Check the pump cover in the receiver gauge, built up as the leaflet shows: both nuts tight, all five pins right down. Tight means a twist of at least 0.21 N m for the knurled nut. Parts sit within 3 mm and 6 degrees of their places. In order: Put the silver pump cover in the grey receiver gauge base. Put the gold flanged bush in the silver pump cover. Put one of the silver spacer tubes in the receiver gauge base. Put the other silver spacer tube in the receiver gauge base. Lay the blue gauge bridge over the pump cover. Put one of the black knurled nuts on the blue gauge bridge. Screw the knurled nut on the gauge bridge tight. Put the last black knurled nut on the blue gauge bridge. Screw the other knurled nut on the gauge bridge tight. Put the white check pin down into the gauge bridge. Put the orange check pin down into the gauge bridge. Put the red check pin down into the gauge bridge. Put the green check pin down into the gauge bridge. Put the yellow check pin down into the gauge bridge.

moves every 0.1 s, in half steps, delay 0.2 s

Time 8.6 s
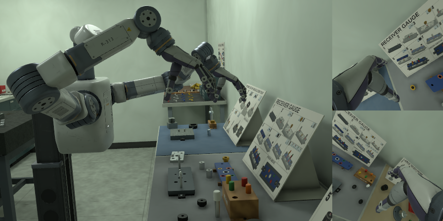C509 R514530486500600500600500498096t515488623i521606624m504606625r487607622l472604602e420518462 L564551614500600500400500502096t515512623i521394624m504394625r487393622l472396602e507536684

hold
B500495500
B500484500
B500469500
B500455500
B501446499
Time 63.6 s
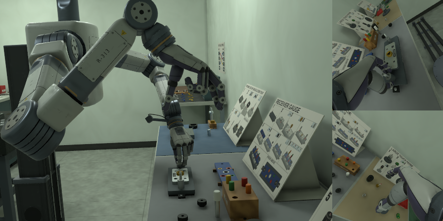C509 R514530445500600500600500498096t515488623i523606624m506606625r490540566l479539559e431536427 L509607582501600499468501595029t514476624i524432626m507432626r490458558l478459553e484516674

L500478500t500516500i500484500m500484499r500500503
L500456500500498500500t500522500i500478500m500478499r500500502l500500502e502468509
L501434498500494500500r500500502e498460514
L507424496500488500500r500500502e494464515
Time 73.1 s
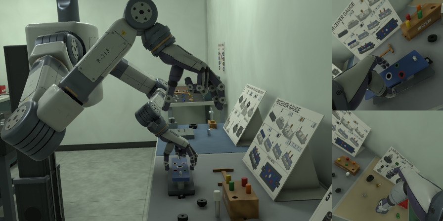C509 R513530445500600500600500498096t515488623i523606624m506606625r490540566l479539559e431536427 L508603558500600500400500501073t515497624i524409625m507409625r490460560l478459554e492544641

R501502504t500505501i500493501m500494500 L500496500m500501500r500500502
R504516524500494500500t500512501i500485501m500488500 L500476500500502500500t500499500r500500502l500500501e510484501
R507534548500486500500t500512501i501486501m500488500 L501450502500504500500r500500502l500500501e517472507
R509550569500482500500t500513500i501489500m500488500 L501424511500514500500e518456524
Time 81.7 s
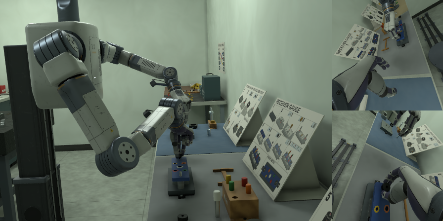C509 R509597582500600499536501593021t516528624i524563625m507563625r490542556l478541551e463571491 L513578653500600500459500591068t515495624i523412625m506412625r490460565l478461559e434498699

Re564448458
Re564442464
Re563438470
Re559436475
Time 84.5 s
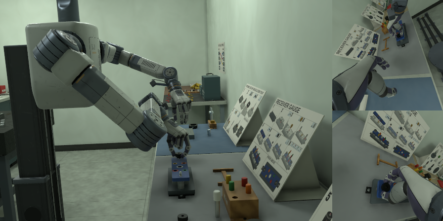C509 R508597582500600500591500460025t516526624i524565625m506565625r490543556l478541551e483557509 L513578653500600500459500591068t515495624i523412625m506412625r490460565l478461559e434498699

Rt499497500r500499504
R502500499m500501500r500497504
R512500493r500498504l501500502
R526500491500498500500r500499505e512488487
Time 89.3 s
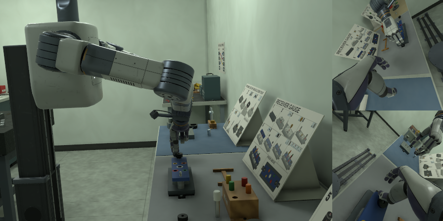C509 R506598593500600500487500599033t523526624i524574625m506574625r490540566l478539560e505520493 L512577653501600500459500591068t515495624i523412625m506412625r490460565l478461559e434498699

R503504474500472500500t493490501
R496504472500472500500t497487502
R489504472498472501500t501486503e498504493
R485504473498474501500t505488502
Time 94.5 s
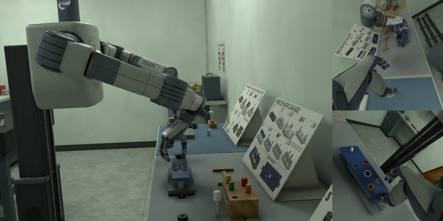C509 R503598576500600501409501459048t519511625i524574625m506574625r490540566l478539560e501530516 L513578653500600500459500591068t515495624i523412625m506412625r490460565l478461559e434498699

R484500518500478500500t493507499
R492500523500478500500t491502500
R502502523500478500500t490496500
R512502522500478500500t491491501
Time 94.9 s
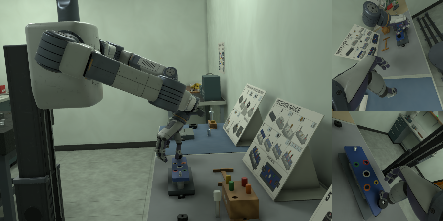C509 R500598576500600500416500445033t523527623i524574625m506574625r490540566l478539560e500531518 L513577652500600500459500591068t515495624i523412625m506412625r490460565l478461559e434498699

R522502517500478500500t493487502
R529502508500478500500t496484502
R532502499500478500500t501483502
R531502494500480500500t505487502e495504509
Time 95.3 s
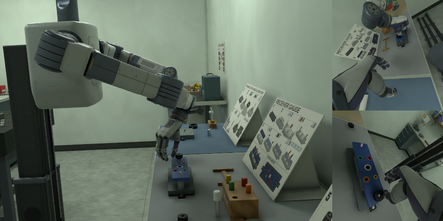C509 R501598580500600500426500433029t510530622i524574625m506574625r490540566l478539560e499530525 L512577653500600500459500591068t515495624i523412625m506412625r490460565l478461559e434498699

R529500502501488498500t508492501e493508517
R523500515t509498501
R514500516t504504500
Rt502507500
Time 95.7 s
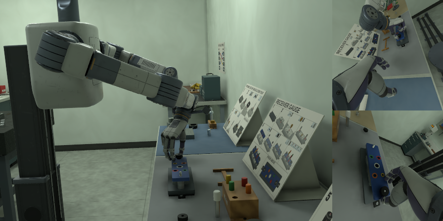C509 R507598580500600500436500423047t511512624i524574625m506574625r490540566l478539560e498530528 L513578653500600500459500591068t515495624i523412625m506412625r490460565l478461559e434498699

R499500502500500500500t500506500
hold
Rt500506500i500494500m500494500
Rt500512500i500488500m500488500
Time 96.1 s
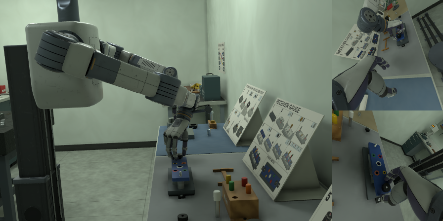C509 R508598582500600500436500423042t515518625i524574625m506574625r490540566l478539560e497529531 L513578653500600500459500591068t515495624i523412625m506412625r490460565l478461559e434498699

Rt500512500i500488500m500488500
Rt500504499i499498499m500498499
Rt501512496i499498498m500496497r500500498l501500498
R500500500t502523492i498492497m499491495r500500497
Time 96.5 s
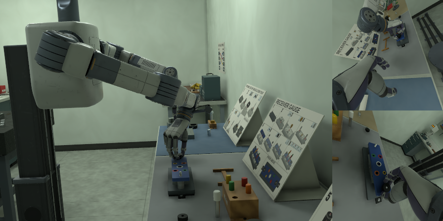C509 R508598582500600500436500423024t515526625i524564626m506565626r490540566l478539560e497529531 L513578653500600500459500591068t515495624i523412625m506412625r490460565l478461559e434498699

R500500500500508500500t502529489i498488496m499487494r500500497l501500497
R500500500500542500500r500500497
R499500498500580500500t502528489i498487496m500486494r500500497l501500498
R499500498500598500500r500500497l500500498
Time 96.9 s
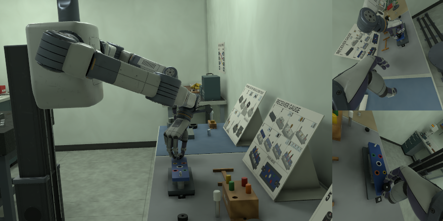C509 R509599582500600500435500424021t516529624i523564624m505565624r490540563l479539557e497529531 L513578653500600500459500591068t515495624i523412625m506412625r490460565l478461559e434498699

R499500498500604500500r500500497l500500498e511522426
R501500498500606500500r500500497l500500498e515512411
R500500500500604500500
R500500500502604501500m500485494r500501498l500501498e496526397
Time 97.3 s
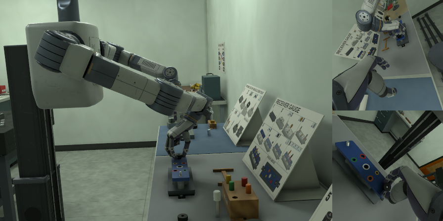C509 R508599582500600500402500480020t514529624i523563624m506565624r491540560l479539555e498534520 L513578653500600500459500591068t515495624i523412625m506412625r490460565l478461559e434498699

R500500500502604501500
R501500498500604500500
R500500500501602498500t506527490r499501499l500501499
R500500500501602498500
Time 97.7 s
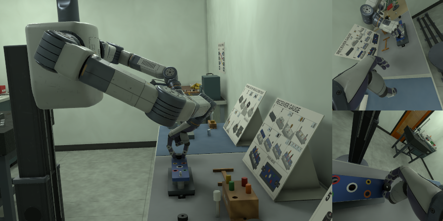C509 R508599582500600499416500555020t513529624i523563624m506565625r491540557l479540552e498539499 L513577653500600500459500591068t515495624i523412625m506412625r490460565l478461559e434498699

R502500501502596499500e460534435
R502500501502562501500t509527490r500502499l500501499
hold
R504500499500506500500t512527490m498483493
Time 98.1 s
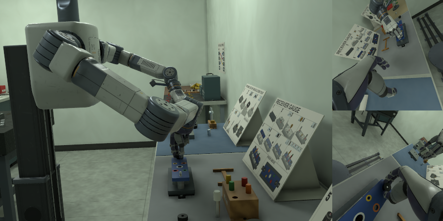C509 R508599582500600500475500597020t510530623i524563624m507566625r490541556l478541551e491545482 L512577653500600500459500591068t515495624i523412625m506412625r490460565l478461559e434498699

hold
Rt513528489
R504500499498502499500
R504500501498522499500
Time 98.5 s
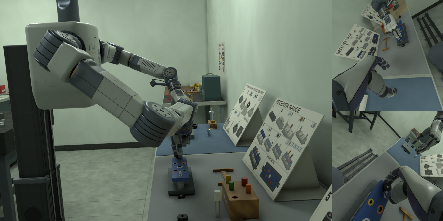C509 R508599582499600501485499599019t509530623i524562624m506566625r490543556l478542551e489547480 L513578653500600500459500591068t515495624i523412625m506412625r490460565l478461559e434498699

R504500501498542499500t514528490
R504498501501534498500
hold
Rt515528489
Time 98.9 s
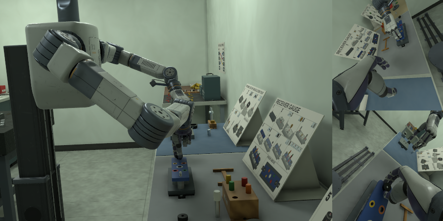C509 R508599582499600501500499600020t510530623i524562624m505565625r490543556l478542551e488548479 L513577653500600500459500591068t515495624i523412625m506412625r490460565l478461559e434498699

hold
R504500499498506499500
R502500499498540501500e477526500
R502502501498578501500
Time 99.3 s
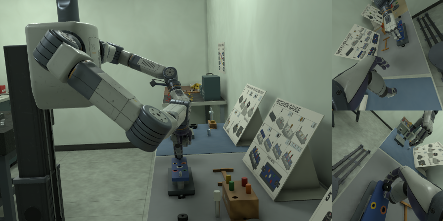C509 R508598582500600501505499600020t511529624i524562624m505565625r490543556l478542551e487549478 L513577653500600500459500591068t515495624i523412625m506412625r490460565l478461559e434498699

R502502501498600499500
R507502498499608498500
R512502493498614499500t496516494i498490497m500478490
R508502488498612501500t492507498m500484494
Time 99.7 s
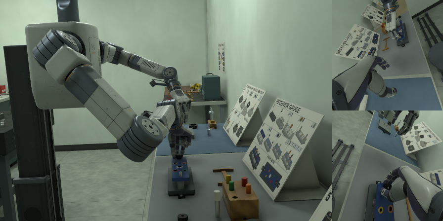C509 R507598583499600501549500587008t525540621i523558623m505566625r490543556l478542551e479558481 L512577653501600500459500591068t515495624i523412625m506412625r490460565l478461559e434498699

R502502484496582499500i499492498
R499504483494538498500t492504499i500494498m498487495
Rt492499501i500496499m498489496
Rt491494503i500499500m499491497
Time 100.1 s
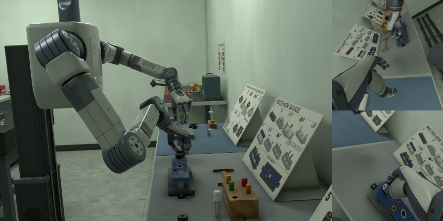C509 R508598585500600503595499532000t526550618i522556624m507563625r490543556l478542551e466570495 L513578654500600500459500591068t515495624i523412625m506412625r490460565l478461559e434498699

R499506483t492491504i501500500m499492497
R499500483t491489504i500502500m500494497r500500501l501499501
R497492482t491484505i501506501m500499499r500499504l501498503
R496488484t490479506i500508501m500503499r500497508l501497506
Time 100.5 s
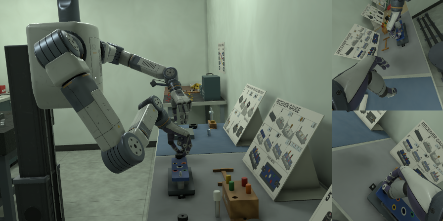C509 R509598584501600502596499528000t527549618i523556624m506563626r490543556l478542551e466570496 L513578653500600500459500591068t515495624i523412625m506412625r490460565l478461559e434498699

R496486486t490479506i501507501m500504500r500498505l500499505
R495492488t488479505l500499503
Rt490488501i500502500r500500502l500500502
Rt496498500
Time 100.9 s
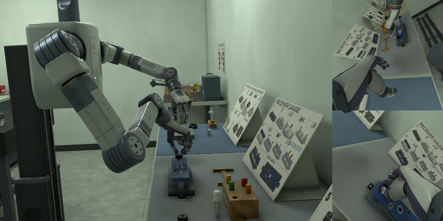C509 R509595582501600501596499527016t521534623i524564625m507565625r490540562l479539556e467570496 L513578653500600500459500591068t515495624i523412625m506412625r490460565l478461559e434498699

Rt499503500r500500502l500500502
Rr500500502
Rt501502500
R499494496500498500500t501492500i500509500m500508500
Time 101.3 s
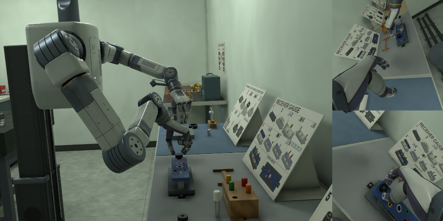C509 R508595582500600500596500528027t514525624i524566625m507567626r490540564l478539558e467570496 L513578653500600500459500591068t515495624i523412625m506412625r490460565l478461559e434498699

R499476487500496500500t501490500i500510500m500510500
R501464467500492500500e514486466
R500474435500486500500
R498490406500480500500t500499500
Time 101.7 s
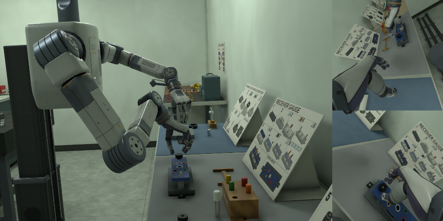C509 R508592581500600500596500529038t515520625i524573625m507573626r490540566l478539559e467569495 L513578653500600500459500591068t515495624i523412625m506412625r490460565l478461559e434498699

R495500393499480502500
R497500393499480502500
R497500395500480500500e470454377
R497500399500480500500
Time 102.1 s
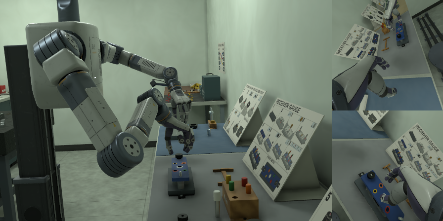C509 R508589563500600500591500541045t515517625i524576625m507577626r490540566l478539559e466565476 L513578653500600500459500591068t515495624i523412625m506412625r490460565l478461559e434498699

R498500396500480500500
R497500395502480501500
R497500395502480501500
R497500393499480502500
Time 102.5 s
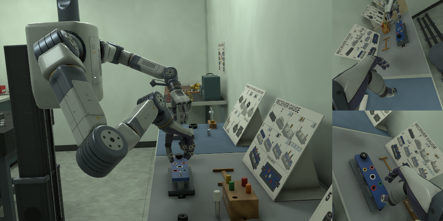C509 R507589541501600500584500554045t515517625i524576625m507577626r490540566l478539559e458554450 L513578653500600500459500591068t515495624i523412625m506412625r490460565l478461559e434498699

R498500396499480502500
R498502396500480500500
R498504398500480500500
R496510397500480500500
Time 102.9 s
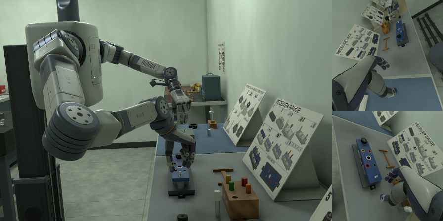C509 R507589518500600500575500567045t515517625i524576625m507577626r490540566l478539559e447536430 L513577653500600500459500591068t515495624i523412625m506412625r490460565l478461559e434498699

R497520399500480500500
R498538406500482500500
R500560421500480500500
R497574443500480500500
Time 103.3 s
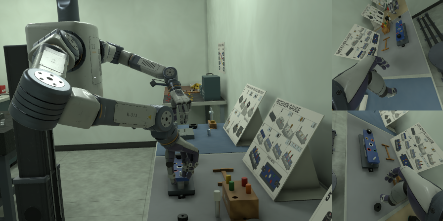C509 R506591496501600500564500577045t515517625i524576625m507577626r490540566l478539559e438518420 L513577653500600500459500591068t515495624i523412625m506412625r490460565l478461559e434498699

R498566470500486500500
R499548489500492500500
R500526500
R500510500
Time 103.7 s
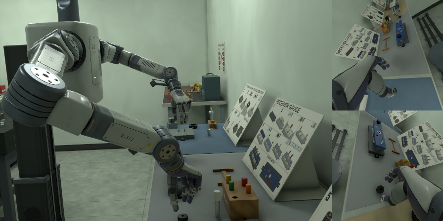C509 R506605483501600500554499584045t515517625i524576625m507577626r490540566l478539559e436518420 L513578653500600500459500591068t515495624i523412625m506412625r490460565l478461559e434498699

hold
hold
R499512502499498502500t500503500i500498500m500497500
R499524502t500506500i500496500m500494500
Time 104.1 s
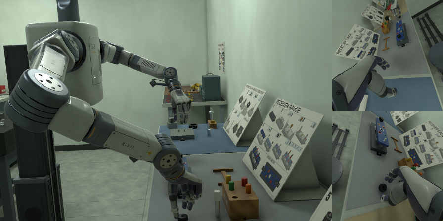C509 R506608483501600500553500585045t515517625i524576625m507577626r490540566l478539559e437520421 L513578653500600500459500591068t515495624i523412625m506412625r490460565l478461559e434498699

R499526502i500496500
R500522500t500505500i500496501m500494500
Rt500505500i500496501m500494500
R500506500t500505500i500495500m500494500
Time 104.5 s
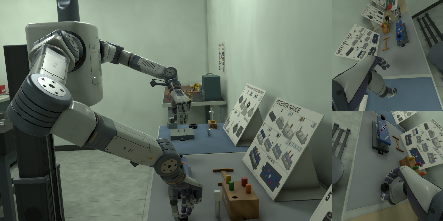C509 R506612483500600500552500586036t515522625i524573625m507572626r490540566l478539559e438522422 L513578653500600500459500591068t515495624i523412625m506412625r490460565l478461559e434498699

Rt500505500i500493500m500494500
Rt500502500i500493500m500499500
Rt500500499i500493499
Rt500505499i500497499m500496499
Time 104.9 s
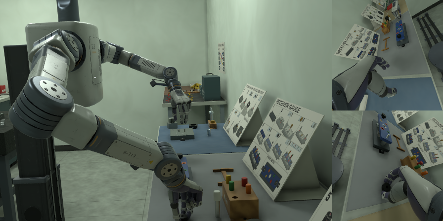C509 R506614483500600500552500586025t515526625i524567626m507566626r490540566l478539559e438524422 L513578653500600500459500591068t515495624i523412625m506412625r490460565l478461559e434498699

Rt501514497i499495498m499492497r500500498l501500499
Rt502519495i499493498m499491497r500500497l501501497
R500498500r500500497
R500494500i499492498r500500497l501500497
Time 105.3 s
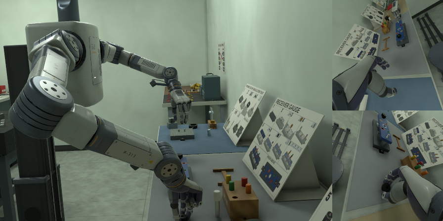C509 R506614483500600500552500586022t515527625i524563626m507564626r490540565l479539559e438524422 L513578653500600500459500591068t515495624i523412625m506412625r490460565l478461559e434498699

R500486500t501516496r500500497l500500498
R500468500i498491497r500500497l500500498
R501448502
R501426513500496500500r500501497l500501498
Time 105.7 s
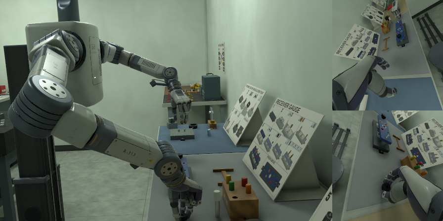C509 R506613483500600500552500586021t516528624i524564626m506564626r490540561l479540555e438523422 L513578653500600500459500591068t515495624i523412625m506412625r490460565l478461559e434498699

R501414527500494500500
R501422554500492500500t501519494m500491496l500501498
R502440580500490500500t501521494i499490497m500490496r499501498l500501498e531512509
R504464595501490502500t501523492i498489496m500489495e545534517
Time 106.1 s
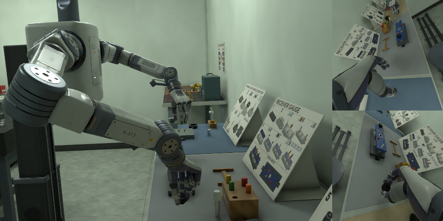C509 R506598486500600500550500587021t516528625i524563625m506564626r490541558l479541553e436516420 L513577653500600500459500591068t515495624i523412625m506412625r490460565l478461559e434498699

R505482601501492502500r500501499
R503492605500492500500r500502499
R503498607500492500500t501516496i499492498m500492497
R503500607500490500500
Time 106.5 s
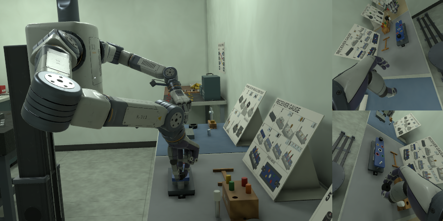C509 R507589505499600500544500590021t515528624i524563625m506564626r490542556l478542551e445523423 L513578653500600500459500591068t515495624i523412625m506412625r490460565l478461559e434498699

R503502601500490500500
R502512575
R502522544500496500500
R499520518t501517495
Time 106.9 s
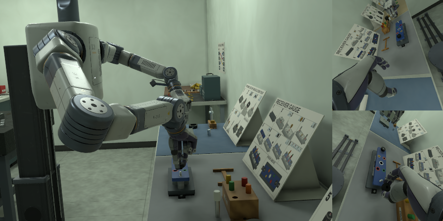C509 R507589528499600500537501593021t515528625i524563626m507564626r490543556l478542551e458536435 L513577653500600500459500591068t515495624i523412625m506412625r490460565l478461559e434498699

R499510504
hold
hold
hold
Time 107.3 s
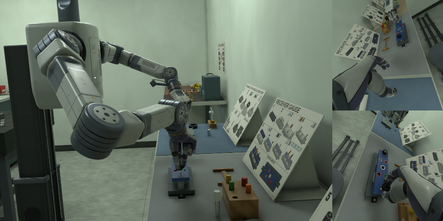C509 R507593534499600500536501593021t515528625i524563626m507564626r490543556l478542551e461541439 L513578653500600500459500591068t515495624i523412625m506412625r490460565l478461559e434498699

R501504502501500498500
R501508502499500496500
hold
R500504500
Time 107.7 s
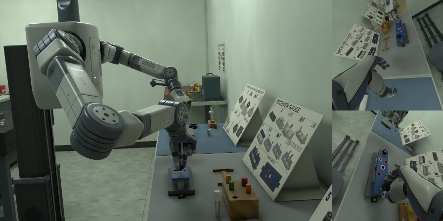C509 R507593534500600500536500593021t515528625i524563626m507564626r490543556l478542551e461541439 L513578653500600500459500591068t515495624i523412625m506412625r490460565l478461559e434498699

R500506500
R500508500
R500506500
R500506500
